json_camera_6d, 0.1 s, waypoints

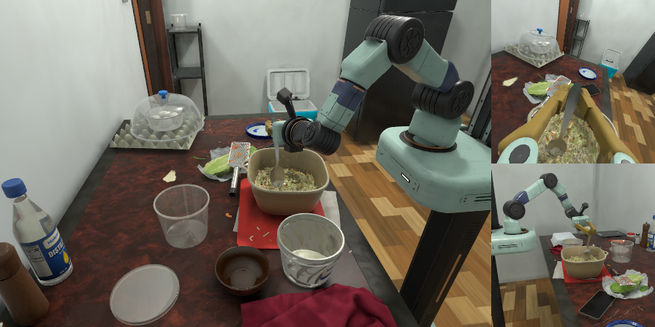R 74 -93 764, -29 -21 93, 95 -14 26, 12. Camera 1281, -1 -86 -51
{"arm": {"position": [0.074, -0.093, 0.764], "rotation": [-0.076, -0.967, -0.245, 0.954, -0.142, 0.265], "gripper": 0.012}}

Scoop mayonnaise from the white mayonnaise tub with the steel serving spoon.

{"arm": {"position": [0.072, -0.111, 0.760], "rotation": [-0.084, -0.973, -0.216, 0.955, -0.141, 0.262], "gripper": 0.000}}
